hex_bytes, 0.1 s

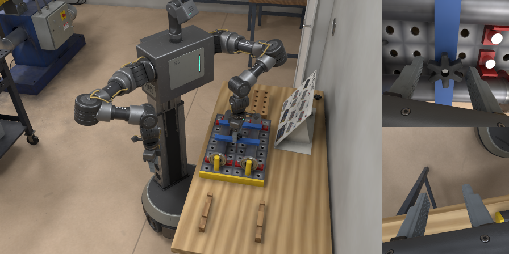R -207 1222 1204, 0 100 0, 23 0 97, 46. L 189 1238 1415, 0 100 0, -41 0 -91, 59. Base. Camera 2238, -2 64 77, 100 3 0

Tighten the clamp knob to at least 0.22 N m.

80080080080080080095F800800800801803572770800800800
